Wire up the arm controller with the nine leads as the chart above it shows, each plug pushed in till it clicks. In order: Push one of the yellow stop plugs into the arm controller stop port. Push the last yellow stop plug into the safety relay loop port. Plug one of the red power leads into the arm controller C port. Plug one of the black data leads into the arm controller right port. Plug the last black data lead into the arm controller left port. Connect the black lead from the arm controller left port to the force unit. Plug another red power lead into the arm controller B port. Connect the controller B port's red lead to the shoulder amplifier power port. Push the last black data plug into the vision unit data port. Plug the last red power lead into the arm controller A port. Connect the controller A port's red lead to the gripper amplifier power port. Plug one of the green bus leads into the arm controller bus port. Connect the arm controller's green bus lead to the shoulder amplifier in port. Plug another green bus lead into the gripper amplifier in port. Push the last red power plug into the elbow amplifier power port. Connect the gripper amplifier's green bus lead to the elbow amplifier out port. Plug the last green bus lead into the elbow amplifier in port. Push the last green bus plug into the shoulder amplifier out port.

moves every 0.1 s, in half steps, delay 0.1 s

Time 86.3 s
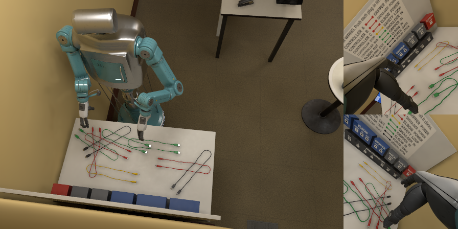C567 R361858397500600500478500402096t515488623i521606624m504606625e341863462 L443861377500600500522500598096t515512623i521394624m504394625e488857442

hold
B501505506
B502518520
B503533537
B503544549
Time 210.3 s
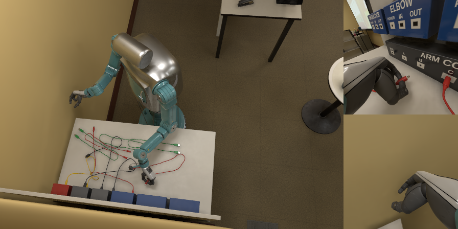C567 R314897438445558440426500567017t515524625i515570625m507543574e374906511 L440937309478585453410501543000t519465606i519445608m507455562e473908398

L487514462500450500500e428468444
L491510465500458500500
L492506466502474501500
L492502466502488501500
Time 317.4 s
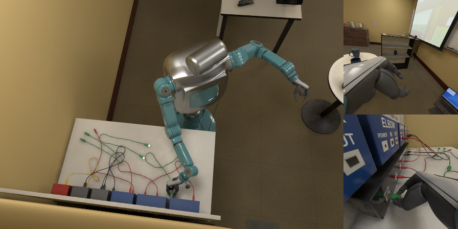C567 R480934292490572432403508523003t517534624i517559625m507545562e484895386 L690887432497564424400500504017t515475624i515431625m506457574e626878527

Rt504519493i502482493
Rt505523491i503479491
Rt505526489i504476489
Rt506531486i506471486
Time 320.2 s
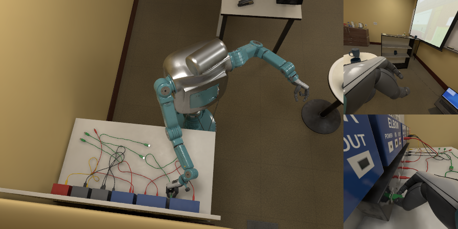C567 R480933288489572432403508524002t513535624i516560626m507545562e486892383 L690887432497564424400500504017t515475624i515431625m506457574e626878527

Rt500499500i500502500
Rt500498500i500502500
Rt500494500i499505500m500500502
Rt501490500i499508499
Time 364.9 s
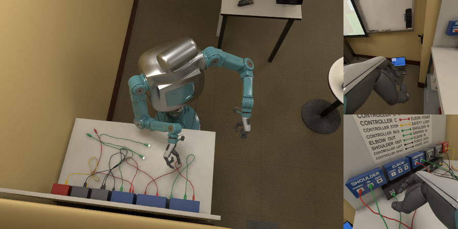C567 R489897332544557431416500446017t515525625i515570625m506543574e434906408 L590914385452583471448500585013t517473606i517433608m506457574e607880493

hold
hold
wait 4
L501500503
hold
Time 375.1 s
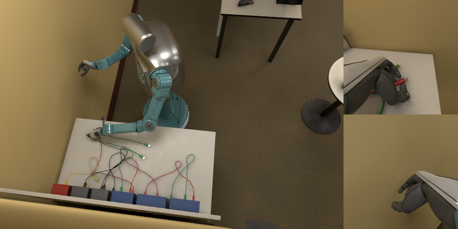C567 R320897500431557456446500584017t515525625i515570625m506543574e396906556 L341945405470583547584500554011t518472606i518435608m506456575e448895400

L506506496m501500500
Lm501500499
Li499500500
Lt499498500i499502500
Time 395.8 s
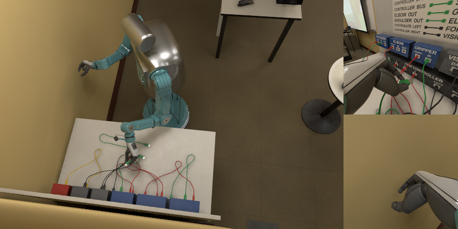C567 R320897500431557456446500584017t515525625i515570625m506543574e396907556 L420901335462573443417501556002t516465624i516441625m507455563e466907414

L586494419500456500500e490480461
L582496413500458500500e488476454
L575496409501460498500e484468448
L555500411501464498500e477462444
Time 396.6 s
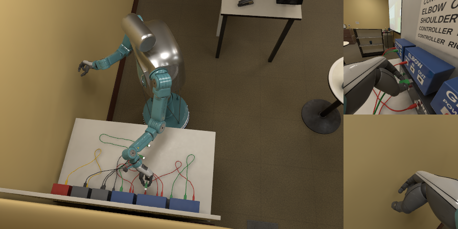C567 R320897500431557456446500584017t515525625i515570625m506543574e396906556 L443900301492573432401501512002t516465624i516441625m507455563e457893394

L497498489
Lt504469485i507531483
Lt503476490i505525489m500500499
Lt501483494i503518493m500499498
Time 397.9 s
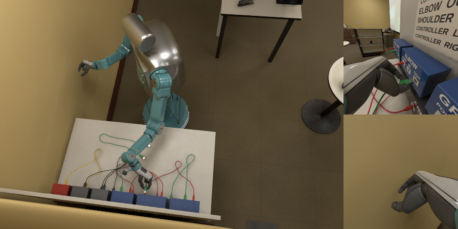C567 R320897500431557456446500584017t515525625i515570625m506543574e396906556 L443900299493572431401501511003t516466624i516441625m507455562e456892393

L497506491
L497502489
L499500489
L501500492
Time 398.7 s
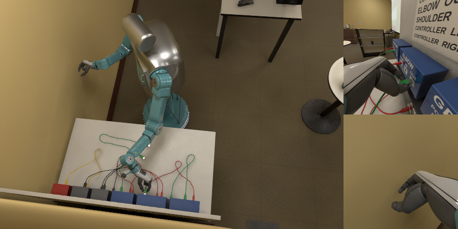C567 R320897500431557456446500584017t515525625i515570625m506543574e396906556 L442901296495571430400502510003t516466624i516441625m507455562e455890392

Lt502479492i503521491
Lt503476490i504524489
L499500497500498500500t503473488i505527487
Lt503476491i504523490
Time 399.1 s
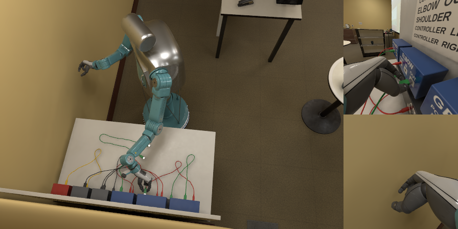C567 R320897500431557456446500584017t515525625i515570625m506543574e396906556 L442901296495571430400502509002t516466624i516441625m507455563e454890391

Lt503473489i505527488
Lt504470487i505530485
Lt504469486i503532483
L499500497t505468484i506533482
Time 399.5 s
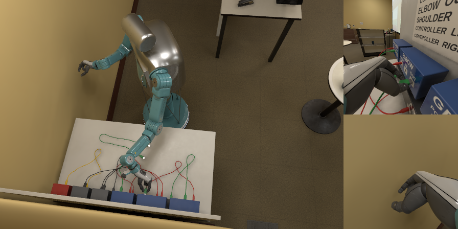C567 R320897500431557456446500584017t515525625i515570625m506543574e396906556 L442901295495571430400502509002t516465624i516441625m507455563e454890391

L498500493500496500500
L497500489500494500500
L496500486
L496498486500498500500
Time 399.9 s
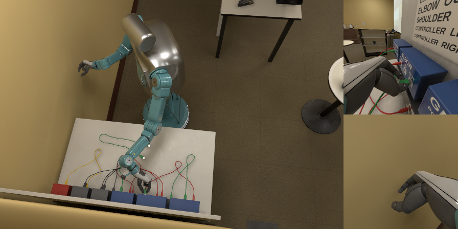C567 R320897500431557456446500584017t515525625i515570625m506543574e396906556 L442901294497572430400502506002t516465624i516441625m507455563e452888390

L497500484
L496500482
L496500480497500501500
L496500482
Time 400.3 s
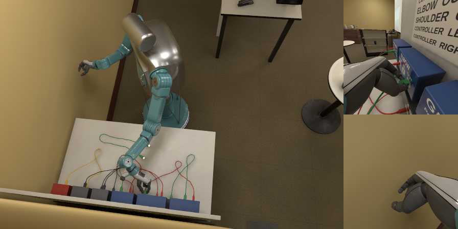C567 R320897500431557456446500584017t515525625i515570625m506543574e396906556 L442901293498572430400502505001t514464623i516440625m507455563e451886389

L496500480
L494500479t505469485
L494498481
L496500486
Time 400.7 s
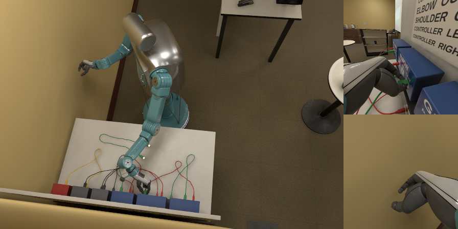C567 R320897501431557456446500584017t515525625i515570625m506543574e396906556 L442901292498572430400502504001t511463622i515439626m507455563e451885388

L501504496
L503506503
L503506505
hold
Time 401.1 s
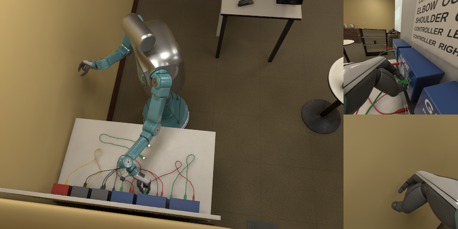C567 R320897500431557456446500584017t515525625i515570625m506543574e396906555 L442901292498571430400501505001t512463623i515440626m507455563e452887389

L501504503
hold
hold
L500500500500500500500
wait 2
Lt505469485
R504502508501496498500 Lt503481492i504522491
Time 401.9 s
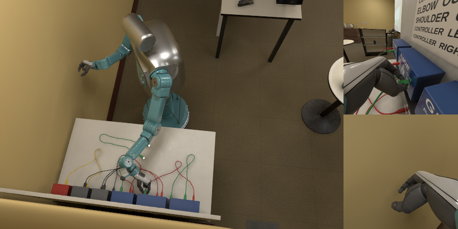C567 R320897500431557456446500584017t515525625i515570625m506543574e396906556 L442901293497571429400501505001t513463623i515440626m507455563e452887389

R509504528503486497500 Lt501497499i501504499
R517508550504476493500 L501502503t500501500i500499500
R520512568507464492500 Lt501501500i500498500
R519512576509456491500e518464647 L500502500t500501500i499498500
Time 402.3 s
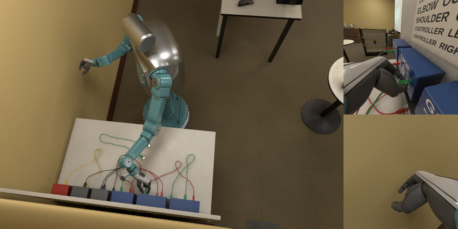C567 R322898507439561449436500577017t515525625i515570625m506543574e399906571 L442901293497571429400501505004t513466623i516438626m507455563e452887389

R510512577512452489500e511438656 Lt500502500i500498500
R506512578514450490500e512414654 L500496506t500508500i499493499m500501503
R513512582513450492500e523388653 L504488527t501511501m500502504
R525512584513452492500e531370641 L506484544498504499500t502508501i500495500m500501508
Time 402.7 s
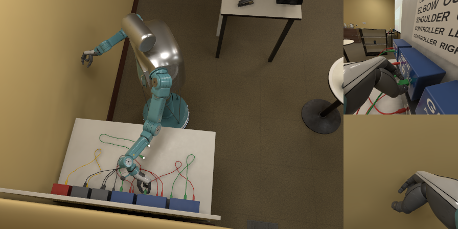C567 R325902524464570438413499549017t515525625i515570625m506543574e403888605 L442901294497571430400501505010t513470623i515434625m507456564e453888391

R538510576513458494500e539372610 L509482549491516501500t502503501m500500505
R544508559510464495500e548404571 L510482546484528503500m500500503
R540506543508474496500e548444539 L512482540482538504500m500500502
R527506532504484499500 L513484536484544503500
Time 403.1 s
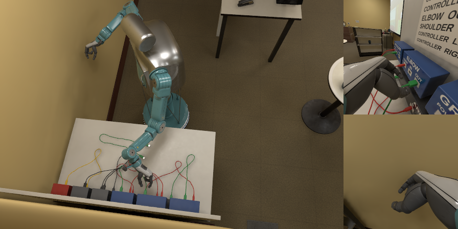C567 R334904538486576437402500522017t515525625i515570625m506543574e412867622 L443896304485565425402501520017t515476624i515430626m507456570e465899400

R511504516502492501500 L512484534488546504500m500500502
R503502505 L510484533490548505500m499500502
L509486530492548506500m499500502e590510539
L511488529494548506500m500500502
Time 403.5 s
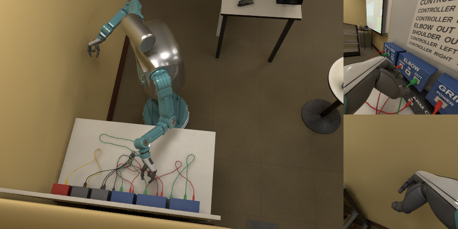C567 R337904541489577437401500516017t515525625i515570625m506543574e415866623 L445893311458557430415501552017t515475624i515430626m506457572e483904410

L511488529496550505500
L509488530497550503500
L509488530499550502500
L509490530502550501500e594458510
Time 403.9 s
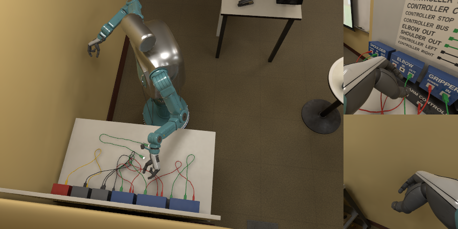C567 R337905542489577437401500517017t515525625i515570625m506543574e415866623 L446890319434554448439501579017t515475624i515430626m507457574e501901416

L507490530503550499500e594446504
L507490530503550497500
L507490530504550495500
L507492530503546492500
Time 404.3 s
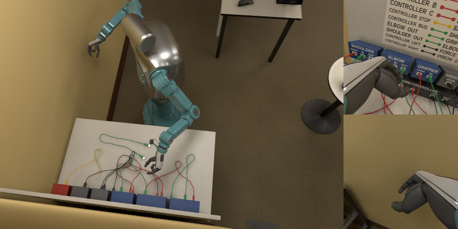C567 R337905542489577437401500517017t515525625i515570625m506543574e415866623 L447888326421557477472500596017t515475624i515430626m507457574e520888416

L505492529503540492500
L503492524503534491500
L500494519501524490500
L500496513501516492500
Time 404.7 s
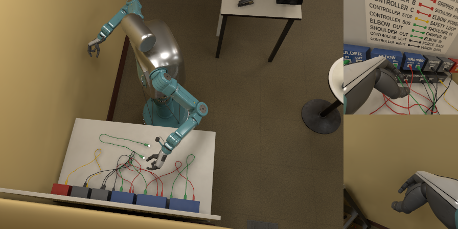C567 R337905542489577437401500517017t515525625i515570625m506543574e415866623 L448886333422562500499500600017t515475624i515430626m507457574e527878413

L500498506
hold
L500500500500500500500
L500500500
B499501503
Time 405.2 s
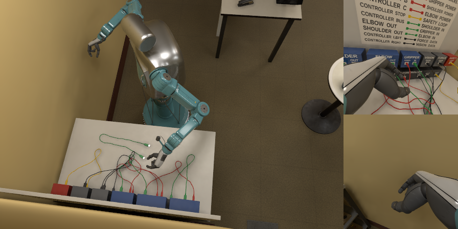C567 R337905541489577437401500517017t515525625i515570625m506543574e415866623 L448886334424564503504500600017t515475624i515430626m507457574e528877413

B496506513
B491513530
B486519546
R503498497502500501500 B482523557
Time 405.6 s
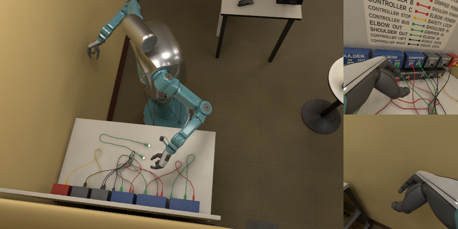C567 R338905531493577436401500510017t515525625i515570625m506543574e410866616 L462886332424564498498500600017t515475624i515430626m507457574e540877416

B480526563
B480525563
B482523557
B485518545
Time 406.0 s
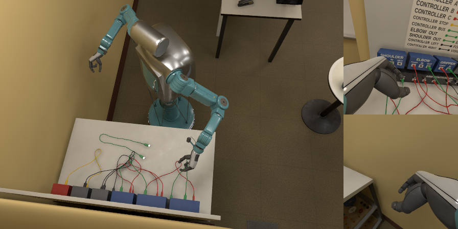C567 R348905501505577437400500491017t515525625i515570625m506543574e402866598 L507886328425564484479499598017t515475624i515430626m507457574e568877426

R499500502 B490512530
B496505514
B499505510
B498511522
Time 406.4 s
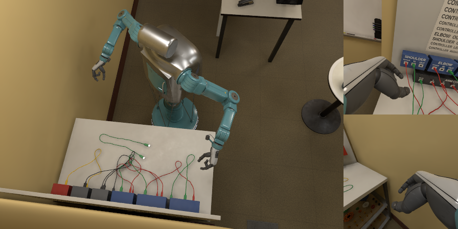C567 R354904490510577437401500483017t515525625i515570625m506543574e400866591 L526886330426564478471500596017t515475624i515430626m507457574e577877431

B494519540
B491527554
B489531562
B489532564
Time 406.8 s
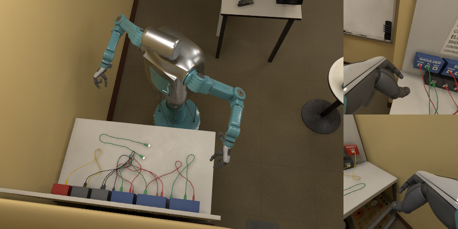C567 R364905468519577439404500470017t515525625i515570625m506543574e396866572 L556886333430564468458500591017t515475624i515430626m507457574e595877441

B490529560
B491525551
B494518537
B497510520
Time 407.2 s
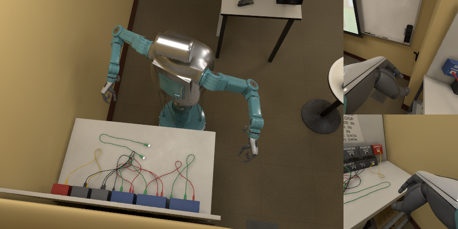C567 R381904442529577444411500454017t515525625i515570625m506543574e395866552 L594886342436564457444499583017t515475624i515430626m507457574e612877454

B499504510
B500508516
B501517532
B500525548
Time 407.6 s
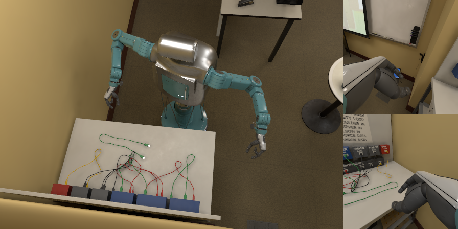C567 R386905434532577445414500450017t515525625i515570625m506543574e395866543 L604885346439564453439500579017t515475624i515430626m507457574e618877459

B500531559
B500533564
B500532563
B499529555
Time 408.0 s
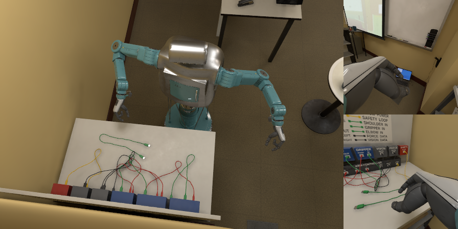C567 R410905407541577452424500435017t515525625i515570625m506543574e398866515 L640886360449564443426500567017t515475624i515430626m507457574e633877474

B500523543
B500514527
B500505512
B502505512
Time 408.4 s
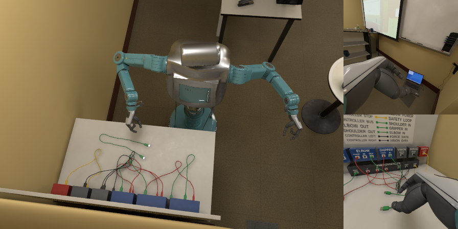C567 R428904393546577457432500426017t515525625i515570625m506543574e401866502 L662886372455564438418499558017t515475624i515430626m507457574e639877483

B505512525
B507521543
B509527556
B510531563
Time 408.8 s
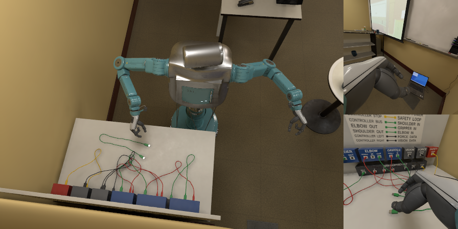C567 R441905380551577462440500420017t515525625i515570625m506543574e406866483 L676886382462564434413500550017t515475624i515430626m507457574e645877492

B511531563
B510528558
B508523548
B505516534
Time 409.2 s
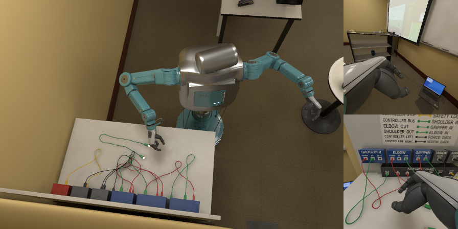C567 R473905359557577472455500410017t515525625i515570625m506543574e418866455 L703886405474564428406499533017t515475624i515430626m507457574e651877507

B502508517
hold
hold
hold
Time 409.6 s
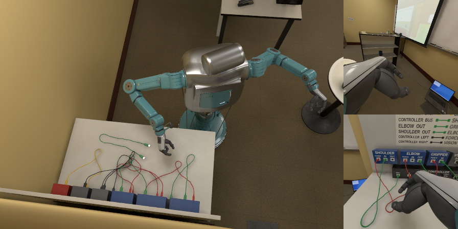C567 R481905356558577474460500409017t515525625i515570625m506543574e421866451 L709886412478564427404500528017t515475624i515430626m507457574e652877509

hold
hold
hold
R473504504
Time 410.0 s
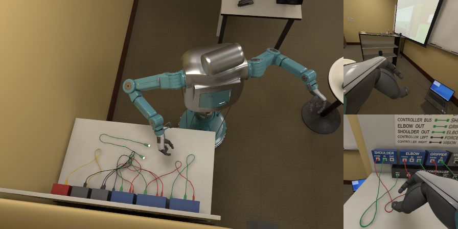C567 R480905356558577474460500409017t515525625i515570625m506543574e421866451 L709886412478564427404500528017t515475624i515430626m507457574e652877509

R444506509
R417512514e498472550
R396514516e506484557
R382514518500502500500e514500558
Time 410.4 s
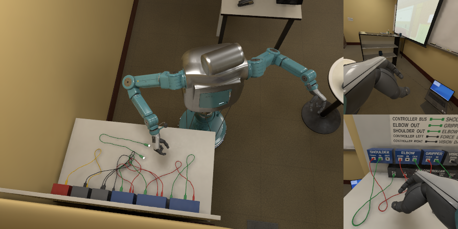C567 R467906358558577474460500408017t515525625i515570625m506543574e421861461 L709886412478564427404500528017t515475624i515430626m507457574e652877509

R378516518499506497500e525522553
R378518518497510495500e535548546
R380522519496512494500e539558530
R382528518496512494500e528546511
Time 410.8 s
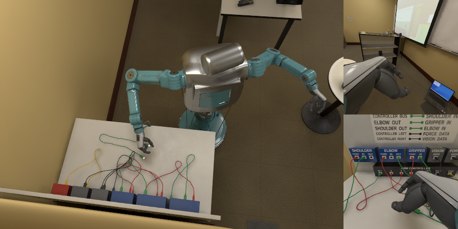C567 R441910362559575470455500411017t515525625i515570625m506543574e427869471 L709886412478564427404500528017t515475624i515430626m507457574e652877509

R387534515497512495500
R406546509497510495500
R432554502497510495500
R470554496
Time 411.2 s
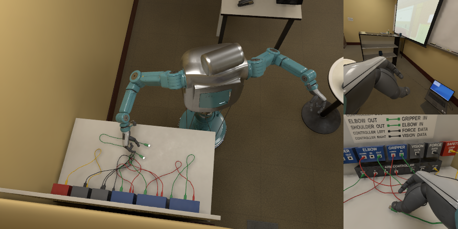C567 R419918364560571463448500415017t515525625i515570625m506543574e430877468 L709886412478564427404500528017t515475624i515430626m507457574e652877509

R498544493500504500500
R506524494
hold
R500500500
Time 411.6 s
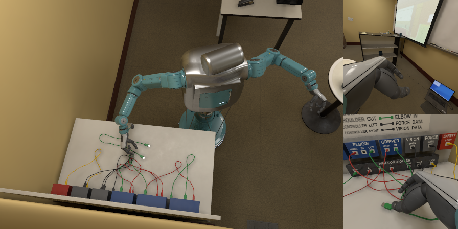C567 R418925363560571462445500416017t515525625i515570625m506543574e432880466 L709886412478564427404500528017t515475624i515430626m507457574e652877509

hold
R500500500
hold
hold
R497500501
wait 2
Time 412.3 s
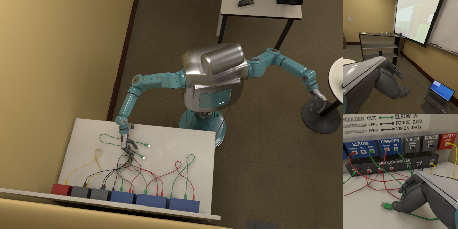C567 R417925363559571462445500416017t515525625i515570625m506543574e432880466 L709886412478564427404500528017t515475624i515430626m507457574e652877509

hold
R516502489
R535504476500502500500
R549508468500504500500
